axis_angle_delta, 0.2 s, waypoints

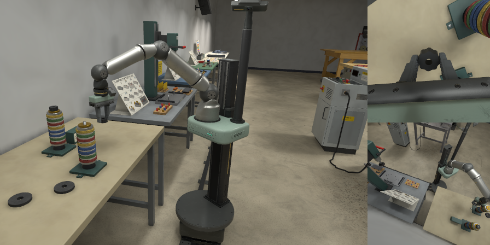R 653 -134 194, 0 0 -100, 97 25 0, 38. Base. Camera 1170 996 601, -65 -69 -33, -74 67 3

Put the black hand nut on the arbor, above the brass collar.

position: 0.0 0.0 2.0; gripper: 0.0
